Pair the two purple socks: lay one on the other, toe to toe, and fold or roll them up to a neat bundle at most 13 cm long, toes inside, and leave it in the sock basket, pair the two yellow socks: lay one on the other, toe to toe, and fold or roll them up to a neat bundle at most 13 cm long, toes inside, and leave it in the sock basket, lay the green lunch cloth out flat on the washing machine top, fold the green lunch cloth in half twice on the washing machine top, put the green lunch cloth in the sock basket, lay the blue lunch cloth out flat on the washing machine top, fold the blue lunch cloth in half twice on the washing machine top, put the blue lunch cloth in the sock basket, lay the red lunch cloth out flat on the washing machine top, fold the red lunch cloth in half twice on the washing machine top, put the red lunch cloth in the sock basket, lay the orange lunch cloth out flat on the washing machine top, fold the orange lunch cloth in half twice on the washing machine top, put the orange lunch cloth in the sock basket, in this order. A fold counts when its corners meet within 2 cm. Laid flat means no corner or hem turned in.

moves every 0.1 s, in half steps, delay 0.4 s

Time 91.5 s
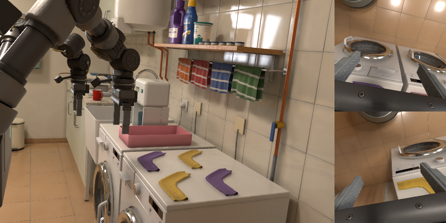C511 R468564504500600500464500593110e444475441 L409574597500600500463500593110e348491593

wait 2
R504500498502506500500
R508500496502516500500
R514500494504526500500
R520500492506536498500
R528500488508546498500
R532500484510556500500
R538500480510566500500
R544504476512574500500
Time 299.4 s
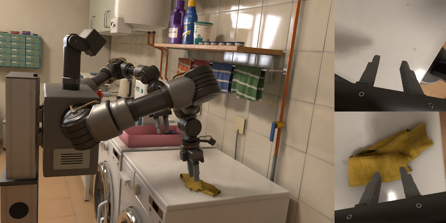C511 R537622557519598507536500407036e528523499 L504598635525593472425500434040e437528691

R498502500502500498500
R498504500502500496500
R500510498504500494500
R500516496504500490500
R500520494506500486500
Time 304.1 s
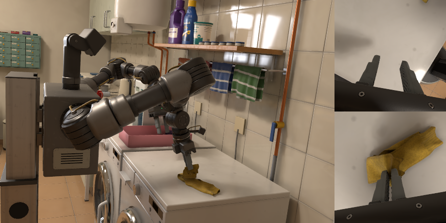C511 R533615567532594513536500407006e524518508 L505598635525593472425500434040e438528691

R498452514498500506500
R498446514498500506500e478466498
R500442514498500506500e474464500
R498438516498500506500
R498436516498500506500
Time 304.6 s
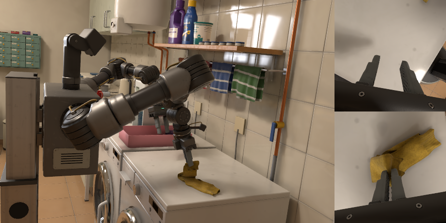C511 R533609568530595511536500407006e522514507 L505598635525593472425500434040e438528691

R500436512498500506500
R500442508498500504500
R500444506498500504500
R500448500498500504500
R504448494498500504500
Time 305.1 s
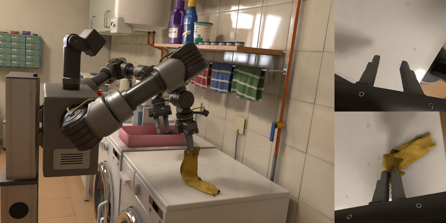C511 R533594572525596510536500407006e516506507 L504598635525593472425500434040e437528691

R506448488498500504500
R508448482
R508446478498500504500
R510444474e476472480
R510446472498500504500e474470478
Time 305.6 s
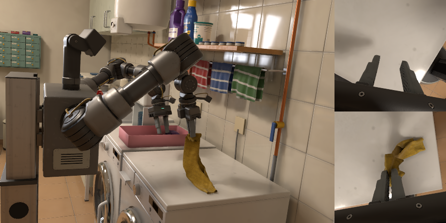C511 R533580572521597508536500407006e511499506 L504598635525593472425500434040e437528691

R510448472e470468480
R510452472e466468482
R512456472498500502500e470474486
R510462474e478482488
R508470480e484486490
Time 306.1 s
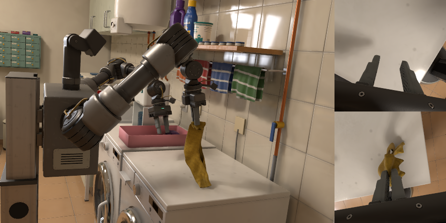C511 R536567566518598507536500407006e505492500 L504598635525593472425500434040e437528691

R506478486500500502500
R504486490
R502494494
hold
hold
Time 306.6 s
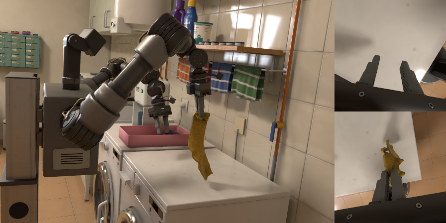C511 R538557560517598506536500407006e499488497 L504598635525593472425500434040e437528691

hold
hold
hold
hold
hold
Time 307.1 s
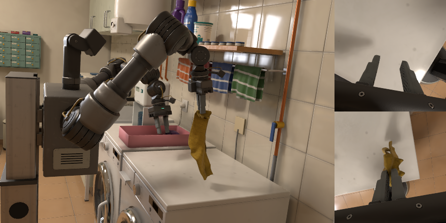C511 R538556559516598506536500407006e499487497 L504598635525593472425500434040e437528691

hold
hold
hold
hold
hold
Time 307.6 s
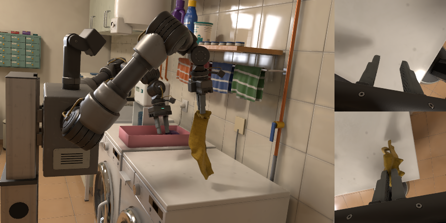C511 R538556559516598506536500407006e499487497 L504598635525593472425500434040e437528691

hold
hold
hold
hold
hold
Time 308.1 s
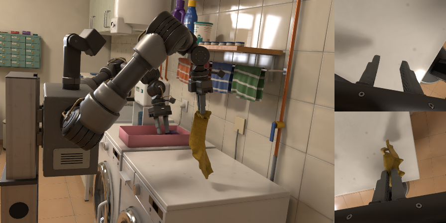C511 R538556559516598506536500407006e499487497 L504598635525593472425500434040e437528691

hold
hold
hold
hold
hold
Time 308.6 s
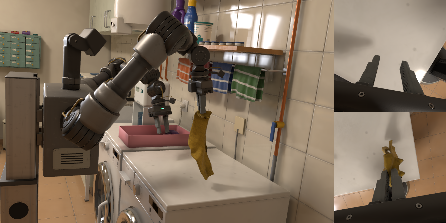C511 R538556559516598506536500407006e499487497 L504598635525593472425500434040e437528691

hold
hold
R498500494500504500500
R494500486500506500500
R492502474500510500500
